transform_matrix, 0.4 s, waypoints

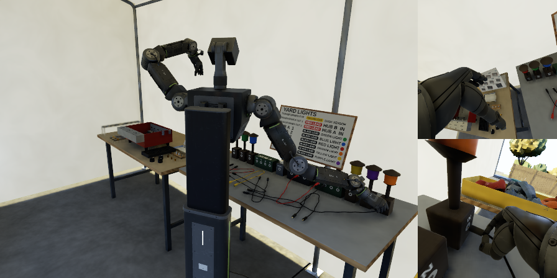R 216 -773 855, 33 -35 -88, -50 -85 14, 0, tips 14 28 90, 16 41 91, 5 37 53, -8 34 48, -18 34 43. L 479 305 1465, 0 0 -100, -100 0 0, 81, tips 13 10 103, 18 -89 104, 3 -90 105, -11 -90 102, -24 -88 86. Base. Camera -1211 -461 1570, 89 37 -28, 38 -92 0
right matrix: 0.797 -0.505 0.332 0.216 -0.395 -0.851 -0.346 -0.773 0.457 0.145 -0.878 0.855; gripper: 0.000; thumb: 0.014 0.028 0.090; index: 0.016 0.041 0.091; middle: 0.005 0.037 0.053; ring: -0.008 0.034 0.048; little: -0.018 0.034 0.043
left matrix: 0.001 -1.000 -0.001 0.479 -1.000 -0.001 0.000 0.305 0.000 0.001 -1.000 1.465; gripper: 0.081; thumb: 0.013 0.010 0.103; index: 0.018 -0.089 0.104; middle: 0.003 -0.090 0.105; ring: -0.011 -0.090 0.102; little: -0.024 -0.088 0.086
base: 0.000 0.000 0.000

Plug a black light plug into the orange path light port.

right matrix: 0.797 -0.504 0.331 0.223 -0.395 -0.851 -0.346 -0.777 0.457 0.145 -0.878 0.857; thumb: 0.016 0.038 0.085; index: 0.018 0.033 0.086; middle: 0.005 0.038 0.053; ring: -0.008 0.035 0.048; little: -0.018 0.035 0.042
left matrix: 0.000 -1.000 0.000 0.478 -1.000 0.000 -0.001 0.305 0.001 0.000 -1.000 1.465
base: 0.000 0.000 -0.001
